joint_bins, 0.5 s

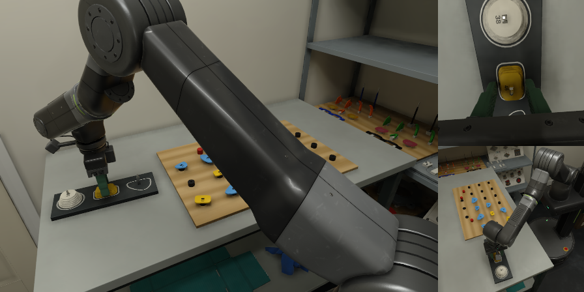R joints -35 63 53 0 63 -55, 640 327 35, 0 0 -100, 100 0 0, 42. Torso joints 447. Base. Camera -32 250 519, 80 -31 -52, -37 -93 -2

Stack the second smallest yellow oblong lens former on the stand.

128 123 129 128 132 128 97 128 128 128 128
